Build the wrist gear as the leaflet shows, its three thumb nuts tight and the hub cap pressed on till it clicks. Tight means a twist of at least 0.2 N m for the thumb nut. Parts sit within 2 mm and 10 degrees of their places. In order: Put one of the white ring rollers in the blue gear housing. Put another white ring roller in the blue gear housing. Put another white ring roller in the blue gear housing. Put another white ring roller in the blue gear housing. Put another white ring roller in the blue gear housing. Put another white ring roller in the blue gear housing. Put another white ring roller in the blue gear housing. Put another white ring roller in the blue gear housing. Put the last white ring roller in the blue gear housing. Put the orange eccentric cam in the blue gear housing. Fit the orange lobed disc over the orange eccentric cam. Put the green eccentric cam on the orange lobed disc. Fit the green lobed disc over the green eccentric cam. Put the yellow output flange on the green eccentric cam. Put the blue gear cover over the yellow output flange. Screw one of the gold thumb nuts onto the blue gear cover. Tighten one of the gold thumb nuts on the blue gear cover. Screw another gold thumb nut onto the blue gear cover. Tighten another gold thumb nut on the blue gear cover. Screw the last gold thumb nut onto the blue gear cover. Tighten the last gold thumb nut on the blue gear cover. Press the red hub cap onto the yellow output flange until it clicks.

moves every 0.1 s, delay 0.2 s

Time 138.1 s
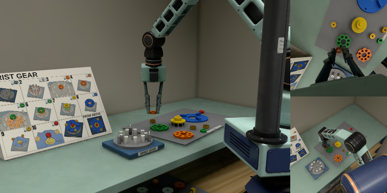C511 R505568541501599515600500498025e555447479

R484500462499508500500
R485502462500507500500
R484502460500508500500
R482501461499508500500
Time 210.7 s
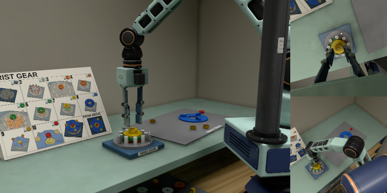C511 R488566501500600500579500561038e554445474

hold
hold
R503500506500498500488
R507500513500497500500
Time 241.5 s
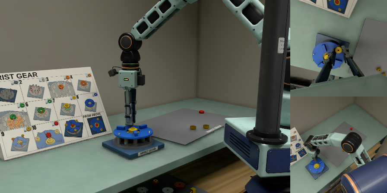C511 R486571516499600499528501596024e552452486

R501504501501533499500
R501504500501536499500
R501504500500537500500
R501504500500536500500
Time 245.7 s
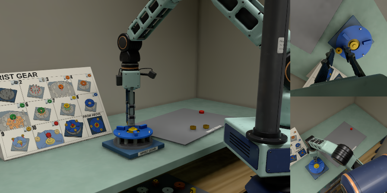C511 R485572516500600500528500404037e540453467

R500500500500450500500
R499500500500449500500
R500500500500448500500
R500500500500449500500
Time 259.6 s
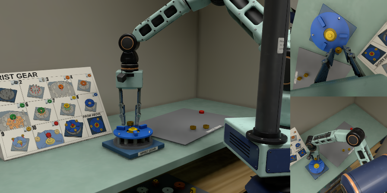C511 R485572516500600500400500493037e559458499

R500500500499459500500
R501500500499469500500
R500499500500483500500
R500500500
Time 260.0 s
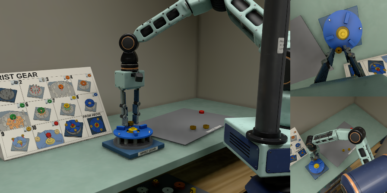C511 R485572516500600500431500427037e563462506

hold
hold
R500500500500500500485
hold
hold
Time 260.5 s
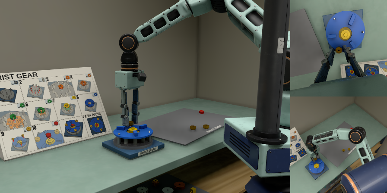C511 R485572516500600500435500424037e563462506

hold
hold
hold
R501500501500508500495
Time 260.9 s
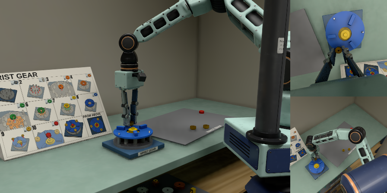C511 R485572516500600500435500424025e563462506

R501501501500517500500
R500501501500526500500
R500501501500532500500
R501501501500536500500
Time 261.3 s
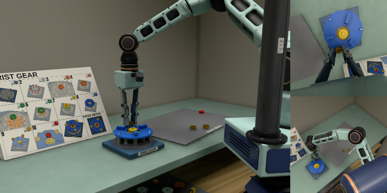C511 R485572516500600500419500441024e562461504

R501501501500536500500
R500501501500536500500
R500501501501537500500
R500502501501536499500
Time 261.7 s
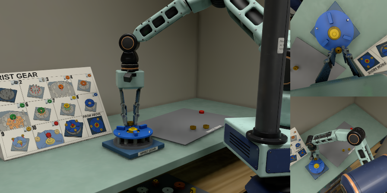C511 R485572516500600499401500484024e560459501

R500502501500536499500
R500501501500535500500
R500501501500535500500
R500501500500537500500
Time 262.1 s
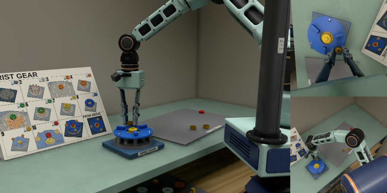C511 R485572516500600499407500537024e558457497

R500501500501537499500
R500501500500536499500
R500501501500535500500
R500501501500535500500
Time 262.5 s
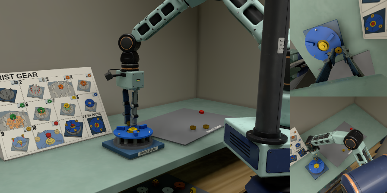C511 R485572516500600500441500581024e555455492

R500501501500536500500
R500501501500536499500
R499501501500536499500
R499501501500536500500
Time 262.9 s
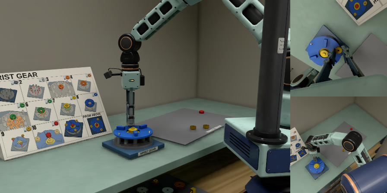C511 R485572516500600499491501600024e553453488

R499501501501535500500
R499502501501536500500
R499502502501535500500
R499502502500535500500
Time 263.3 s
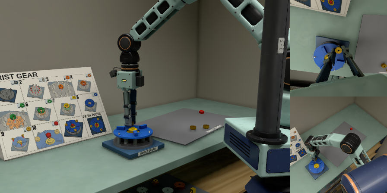C511 R485572516500600499551500586024e550453483

R500502502500535500500
R500502502501535500500
R500502502501535500500
R500501502501535500500
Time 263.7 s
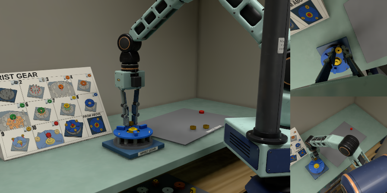C511 R485572516500600499588501548024e548452480

R500501502500536499500
R500501502500535499500
R500501502501535500500
R501501502501535500500
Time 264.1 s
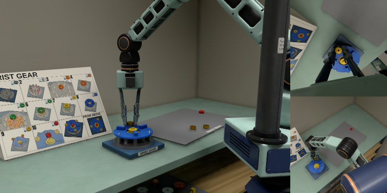C511 R485572516500600499600500495024e545453476

R501501502501536499500
R501501502501536499500
R501501502501536499500
R501501502500536499500
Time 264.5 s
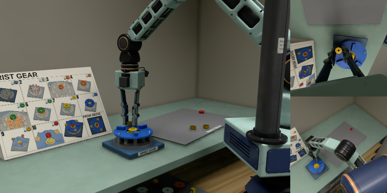C511 R485572516500600499587500450024e543453473

R501501502500535499500
R501501502501535499500
R501500502501536499500
R501500501500536500500
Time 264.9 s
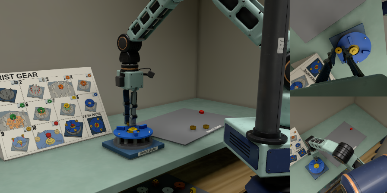C511 R485572516500600499548499413024e541453469

R501500501500536500500
R501500501500535499500e491505487
R501500501500535499500
R501500501501536499500
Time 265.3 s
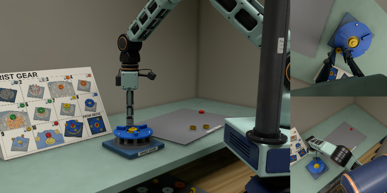C511 R485572516499600499495499400024e538454465

R501501501501534499500
R501501501500528499500
R501501501500519499500
R501501501501510499500
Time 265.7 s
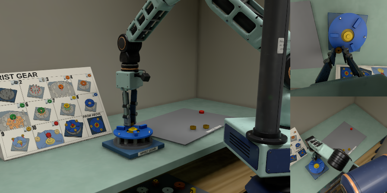C511 R485572516500600499446499416024e535456460

R501501501501504500500
hold
hold
hold
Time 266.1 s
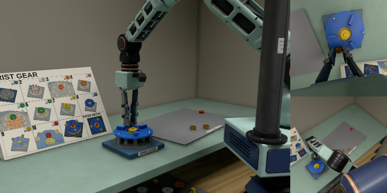C511 R485572516500600500434500424024e534457459

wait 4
R501501501500499499515
R501501501500499499512
hold
hold
R500499499500496501500
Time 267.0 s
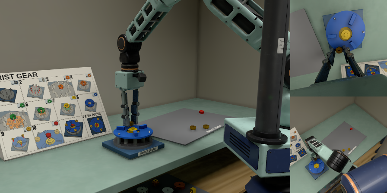C511 R485572517501600500435500424037e534457459

R500498499500489501500
R500498500500479500500
R500500500500468499500
R500500500500459500500
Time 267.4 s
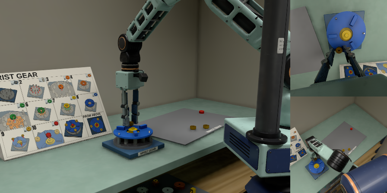C511 R485572516500600500444500417037e535456460

R500500500500453500500
R500500500500449500500
R499501500499448500500
R500501500499447500500
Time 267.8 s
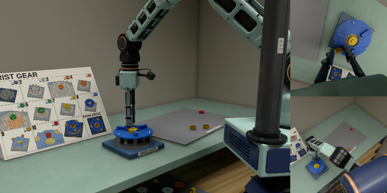C511 R485572516500600500506500400037e538454465

R500500500500448501500
R500499499500448501500
R500500500500448500500
R500501500500448500500
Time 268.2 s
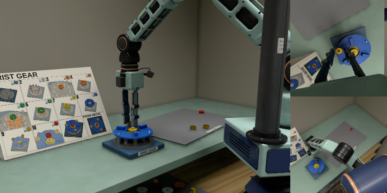C511 R485572516500600500577500436037e542453471

R500500500500447500500
R501500500500448500500
R500500500499448500500
R500500500499447500500
